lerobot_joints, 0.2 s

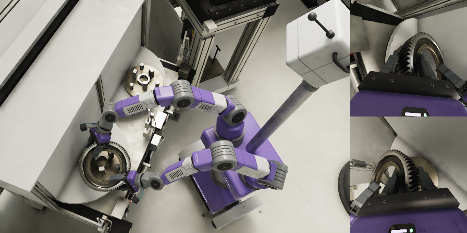R joints 2 46 -19 61 25 43 147, 690 -284 858, 54 23 -81, 9 -97 -22, 51. L joints -43 62 -32 87 140 18 109, 651 -117 802, 72 -42 -55, 23 -60 76, 52. Torso joints 55. Camera 725 246 2221, -30 -35 -89, -88 45 12
{"right_j1.pos": 2.5, "right_j2.pos": 45.8, "right_j3.pos": -19.1, "right_j4.pos": 61.2, "right_j5.pos": 24.8, "right_j6.pos": 43.1, "right_j7.pos": 147.1, "right_grip.pos": 54, "left_j1.pos": -42.6, "left_j2.pos": 62.0, "left_j3.pos": -32.2, "left_j4.pos": 87.3, "left_j5.pos": 140.3, "left_j6.pos": 18.2, "left_j7.pos": 108.8, "left_grip.pos": 55, "t1.pos": 55.0}

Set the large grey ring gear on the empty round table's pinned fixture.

{"right_j1.pos": 2.2, "right_j2.pos": 43.7, "right_j3.pos": -18.0, "right_j4.pos": 63.2, "right_j5.pos": 25.2, "right_j6.pos": 43.1, "right_j7.pos": 145.0, "right_grip.pos": 44, "left_j1.pos": -43.3, "left_j2.pos": 60.4, "left_j3.pos": -31.6, "left_j4.pos": 86.9, "left_j5.pos": 140.1, "left_j6.pos": 17.3, "left_j7.pos": 109.5, "left_grip.pos": 45, "t1.pos": 55.8}
